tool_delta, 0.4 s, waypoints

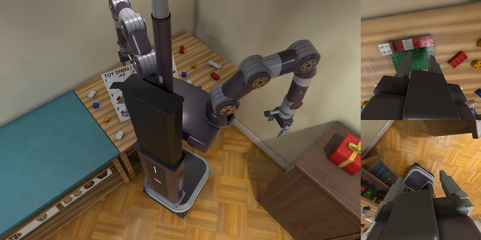R 497 1014 626, 0 100 0, 26 0 -97, 94. L -340 1064 1145, -9 98 20, 93 1 37, 45. Base. Camera 1148, 0 83 55, 100 0 0

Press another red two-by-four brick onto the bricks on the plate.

R500501500500500500500 L492614522493476555500 B500500499
